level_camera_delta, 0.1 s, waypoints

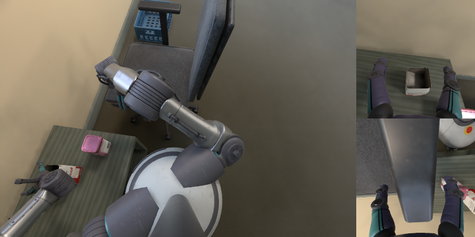R -209 563 311, 0 100 0, -14 0 -99, 83, tips 0 -50 96, 8 49 97, -8 49 97. L -494 570 4, -88 47 9, 10 0 100, 83, tips 0 50 96, 8 -49 97, -8 -49 97. Camera 815, 0 93 36, 100 0 0

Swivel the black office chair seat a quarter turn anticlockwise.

R500505500 L500500500500500499500
